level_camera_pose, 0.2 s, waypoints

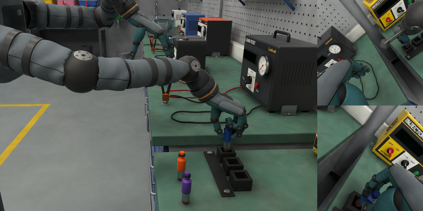R 191 348 689, 9 100 0, 99 -9 7, 11, tips 15 31 124, 24 56 125, 6 59 125, -10 40 64, -21 39 58. L -22 177 845, 0 100 0, -100 0 -7, 96, tips 15 12 123, 21 -106 124, 4 -106 125, -13 -107 122, -28 -104 102. Camera 426, 0 36 93, 100 -1 0
R548587422509600500599491507011t500500500i500500500m500500500r500500500l500500500 L494544461500600500400500493096t500500500i500500500m500500500r500500500l500500500

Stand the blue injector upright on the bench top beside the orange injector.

R545579422509600501599491507000t501510498i499495498m500498499r500500497l501500498
